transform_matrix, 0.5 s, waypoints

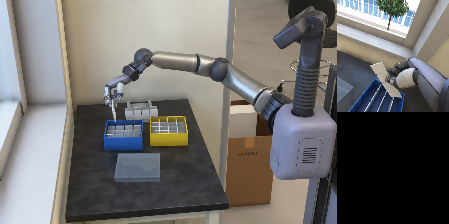R 635 -226 144, 9 55 -83, 100 -6 7, 0, tips 13 35 104, 20 44 105, 6 44 105, -9 36 46. Base. Camera 559 1257 845, -7 -89 -44, -100 8 0
matrix: 0.013 0.996 0.087 0.635 0.834 -0.059 0.549 -0.226 0.552 0.065 -0.831 0.144; gripper: 0.000; thumb: 0.013 0.035 0.104; index: 0.020 0.044 0.105; middle: 0.006 0.044 0.105; ring: -0.009 0.036 0.046
base: 0.000 0.000 0.000

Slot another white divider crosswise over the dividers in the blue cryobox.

matrix: 0.031 0.994 0.105 0.635 0.989 -0.045 0.137 -0.221 0.141 0.099 -0.985 0.124; thumb: 0.017 0.062 0.089; index: 0.016 0.030 0.098; middle: 0.004 0.029 0.096
